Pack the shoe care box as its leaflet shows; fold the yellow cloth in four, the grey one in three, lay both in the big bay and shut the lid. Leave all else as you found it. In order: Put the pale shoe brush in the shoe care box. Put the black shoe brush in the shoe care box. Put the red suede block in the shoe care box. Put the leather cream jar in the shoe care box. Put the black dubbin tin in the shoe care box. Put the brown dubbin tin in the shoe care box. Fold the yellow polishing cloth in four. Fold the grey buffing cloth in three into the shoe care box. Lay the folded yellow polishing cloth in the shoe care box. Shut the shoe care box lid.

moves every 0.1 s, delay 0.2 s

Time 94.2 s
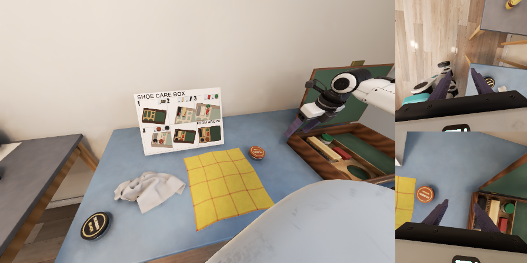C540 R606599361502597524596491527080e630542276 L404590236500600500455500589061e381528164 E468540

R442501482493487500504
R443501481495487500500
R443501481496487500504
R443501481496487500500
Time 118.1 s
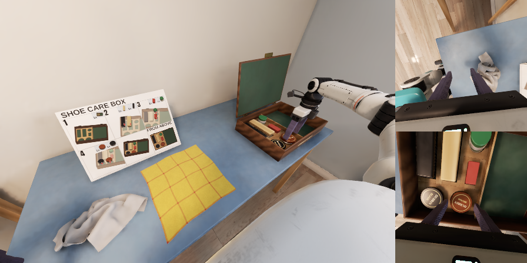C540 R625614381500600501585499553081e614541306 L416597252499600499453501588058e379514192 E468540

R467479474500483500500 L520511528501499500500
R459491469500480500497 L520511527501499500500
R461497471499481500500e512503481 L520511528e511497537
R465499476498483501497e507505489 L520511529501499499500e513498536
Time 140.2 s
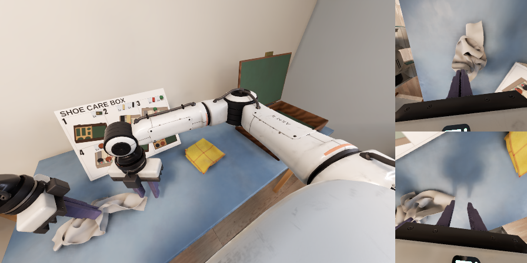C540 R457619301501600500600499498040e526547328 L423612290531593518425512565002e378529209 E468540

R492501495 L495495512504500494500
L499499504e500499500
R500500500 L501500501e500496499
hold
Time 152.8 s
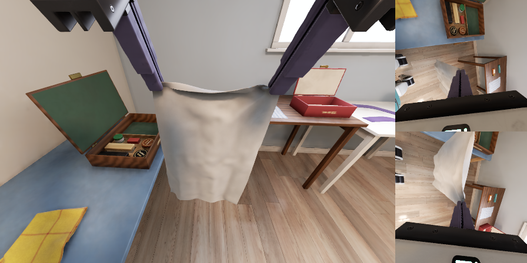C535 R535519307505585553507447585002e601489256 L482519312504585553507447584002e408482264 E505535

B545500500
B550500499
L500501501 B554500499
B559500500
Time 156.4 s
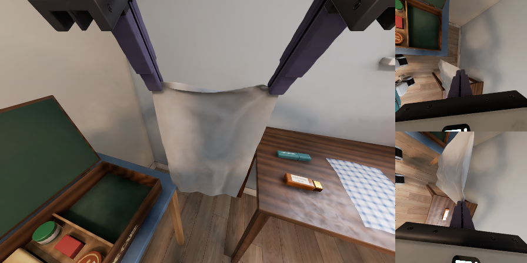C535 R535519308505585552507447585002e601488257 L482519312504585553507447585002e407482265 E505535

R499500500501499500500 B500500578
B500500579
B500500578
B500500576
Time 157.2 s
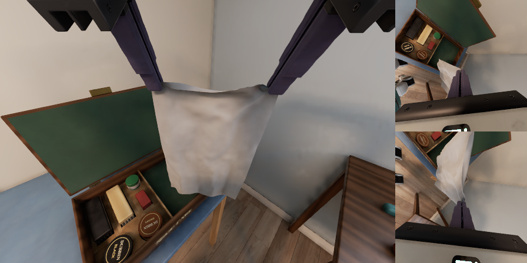C535 R535519308504585553507447584002e602489254 L482519312505585553507447585002e409482268 E505535

B500500552
R501500499 B500500545
B500500537
B500500529
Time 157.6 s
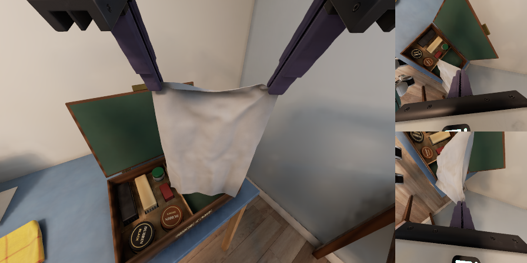C535 R535519308504585553507447584002e601489257 L482519312505585553507447585002e408482265 E505535

R501500500 L501500500 B500500520
B500500510
R501500500
L501500500
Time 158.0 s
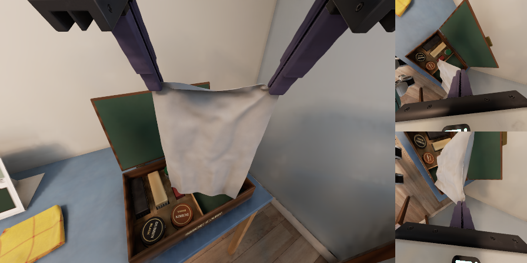C535 R535519307504585553507447584002e601489257 L482519312505585553507447585002e408482265 E505535

hold
hold
hold
hold
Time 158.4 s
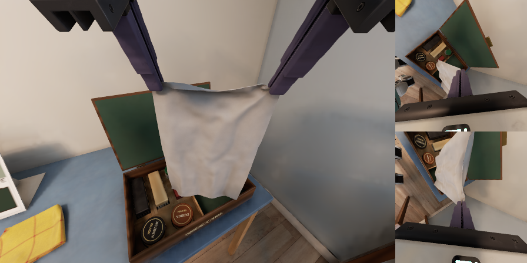C535 R535519307504585553507447584002e601489257 L482519312504585553507447585002e408482265 E505535

hold
hold
hold
hold
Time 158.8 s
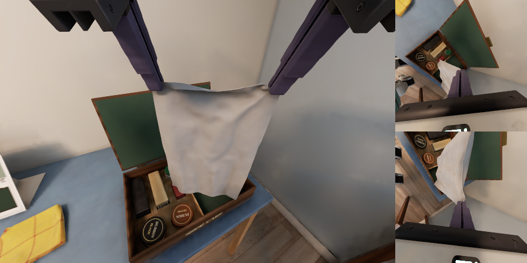C535 R535519307504585553507447584002e601489257 L482519312504585553507447585002e408482265 E505535

hold
hold
hold
hold
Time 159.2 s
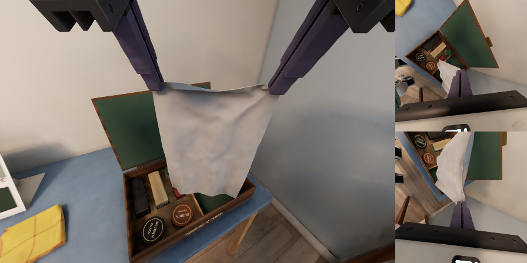C535 R535519307504585553507447584002e601489257 L482519312504585553507447585002e408482265 E505535

hold
hold
hold
hold
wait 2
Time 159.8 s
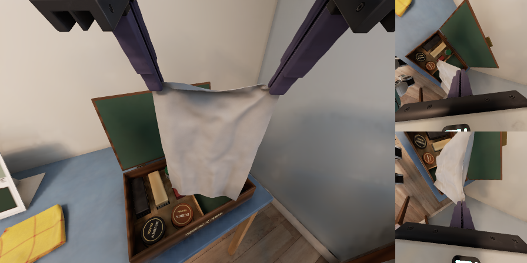C535 R535519307504585553507447584002e601489257 L482519312504585553507447585002e408482265 E505535

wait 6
R502500502499504503500 L503500509500504501500
R505500504497508507500 L507500520499509502500
R507500506495512510500 L512501531499514503500
R508500507494516512500 L516500539499518503500
R507500507493518513500 L519500545500521503500
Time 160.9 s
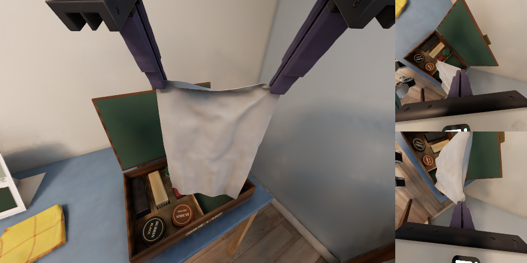C535 R537519309502586550518450585002e603490257 L484519318508586551516448584002e410485270 E505535

R505500507492520514500 L522500549501522503500e519511523
R503500508492521513500 L525500549502523504500
R501499509492521512500 L527499548503523503500
R499499510492521512500e494498504 L529499547503523502500
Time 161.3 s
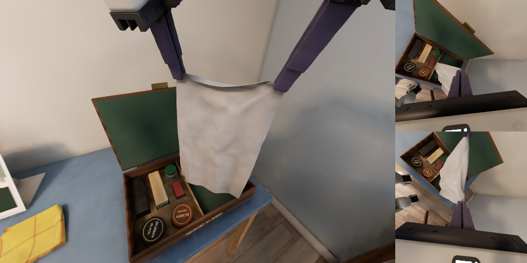C535 R539519312497592540551467580002e603491259 L493519338519587546545451575002e419490281 E505535

R498500512491521512500e493498505 L530500544504522502500
R498500512492519510500 L528500539505520502500
R498500512493517508500 L525499532505518501500
R498500510495513506500 L519499523504514501500
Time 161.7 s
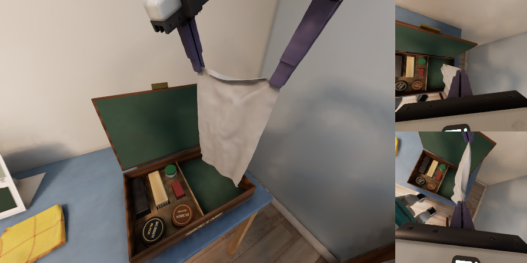C535 R539519317491595529578489561002e599491261 L506520358530587540569451553002e436496290 E505535

R499499507496509504500 L513499516503509501500
R500499503498505502500 L507498508502505500500
R500500501
L500499500
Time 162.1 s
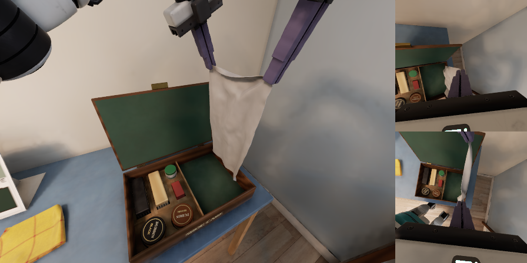C535 R538519320488597523588500547002e597491264 L513520368536586537579451537002e447499292 E505535

hold
hold
hold
hold
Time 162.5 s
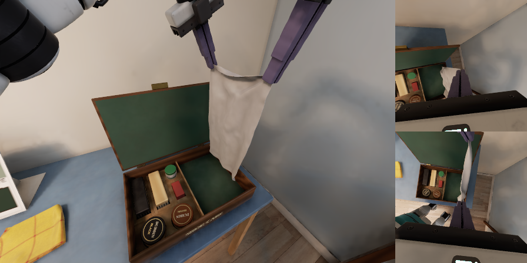C535 R538519321488597523589500546002e597491264 L513519368537585538579450536002e447499292 E505535

hold
hold
hold
hold
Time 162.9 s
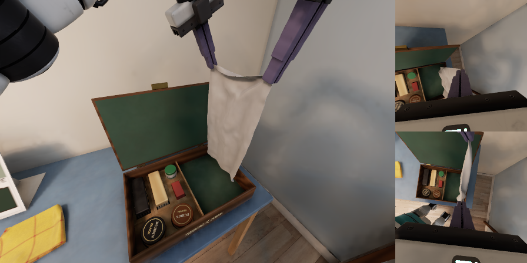C535 R538519321488597523589500546002e597491264 L513519368537585538579450536002e447499292 E505535

hold
hold
hold
R500511500498500496500 L500511500499500502500
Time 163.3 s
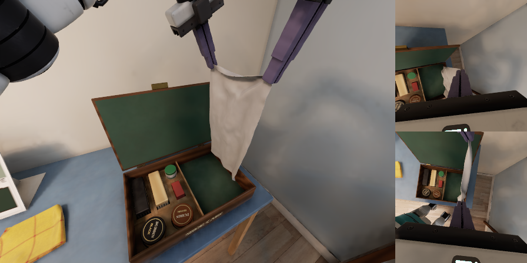C535 R538519321488597523589500546002e597491264 L513519368537585538579450536002e447499292 E505535

R500524500495501492500 L500524500498500505500
R499532501494501489500e487502510 L500532501497499506500
R499535501493501488500e485502511 L500536500496499507500
R499537499493501488500e484503513 L498537499496499507500
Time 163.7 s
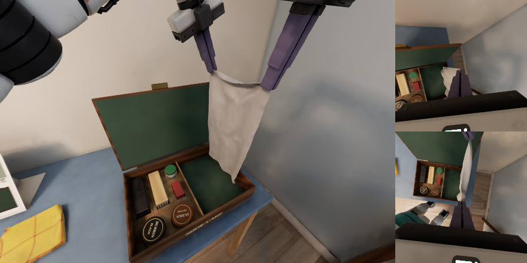C535 R538526321496598518589495546002e593492267 L513526368532587536581455538002e447501294 E505535

R496537497494501489500e482500510 L495538498496500507500
R487534494496501493500e484497505 L486536494497500506500
R478531489499500497500e487499505 L477532488498499504500
R473530485500500499500e489502507 L472530485498500503500
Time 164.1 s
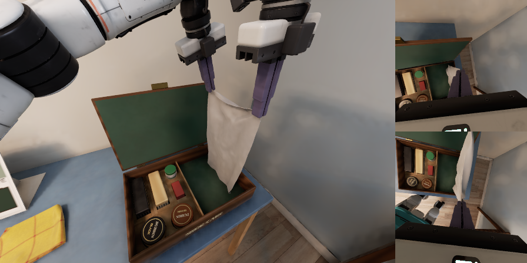C535 R537542320514599509587484546002e586492271 L512543367522592531585466541002e444506297 E505535

R471530485e488504508 L471530485498500503500
R472530486e487504509 L472531486497500503500
R474531487e487505509 L475531487497500503500
R486532493e495511511 L487532493
